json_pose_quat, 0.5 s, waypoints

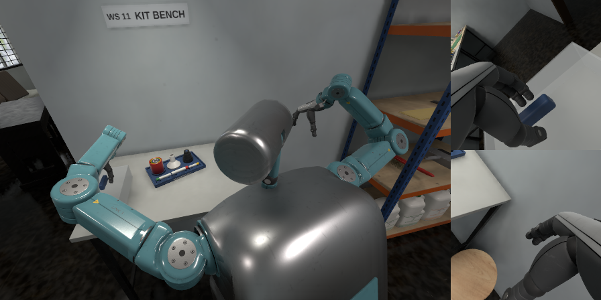R 415 -386 223, 0 0 -100, 100 0 0, 96, tips 15 -12 123, 21 106 124, 4 106 125. L 677 421 94, 0 0 -100, -25 -97 0, 44, tips 15 -17 125, 24 -76 126, 7 -76 126. Base. Camera -114 259 616, 75 -38 -53, -48 -88 -4
{"right": {"position": [0.415, -0.386, 0.223], "rotation": [0.000, -0.707, -0.707, 0.000], "gripper": 0.096, "thumb": [0.015, -0.012, 0.123], "index": [0.021, 0.106, 0.124], "middle": [0.004, 0.106, 0.125]}, "left": {"position": [0.677, 0.421, 0.094], "rotation": [0.002, -0.992, 0.124, 0.002], "gripper": 0.044, "thumb": [0.015, -0.017, 0.125], "index": [0.024, -0.076, 0.126], "middle": [0.007, -0.076, 0.126]}, "base": [0.000, 0.000, 0.000]}

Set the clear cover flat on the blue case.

{"right": {"position": [0.414, -0.385, 0.223]}, "left": {"position": [0.678, 0.420, 0.094], "rotation": [0.001, -0.992, 0.129, 0.002], "gripper": 0.031, "thumb": [0.015, -0.025, 0.125], "index": [0.024, -0.070, 0.126], "middle": [0.007, -0.070, 0.126]}}
